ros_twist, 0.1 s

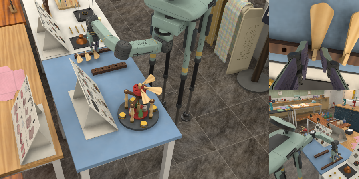R 442 -440 49, -2 -4 -100, 93 -37 0, 23. Base. Camera 1786 846 1430, -59 -41 -70, -58 81 2

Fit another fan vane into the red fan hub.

twist: {linear: {x: 0.000, y: 0.000, z: 0.000}, angular: {x: 0.00, y: 0.00, z: 0.00}}
gripper: {position: 0.009}
cmd_vel: {linear: {x: 0.000, y: 0.000}, angular: {z: 0.00}}
